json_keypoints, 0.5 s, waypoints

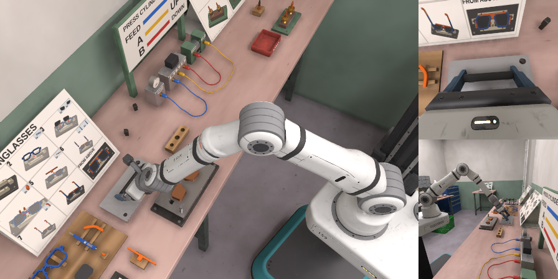R 455 -601 42, 16 -63 -76, -97 -25 0, 100. Base. Camera 692 -7 1177, -40 -38 -83, -69 73 0
{"arm": {"points": [435.9, -525.7, 133.3, 513.1, -586.3, 41.9, 396.9, -615.8, 41.9]}, "base": [0.0, 0.0, 0.000]}

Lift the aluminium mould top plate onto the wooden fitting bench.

{"arm": {"points": [435.2, -524.1, 131.2, 506.3, -586.4, 40.0, 402.5, -612.7, 39.9]}, "base": [-0.2, 0.0, 0.000]}
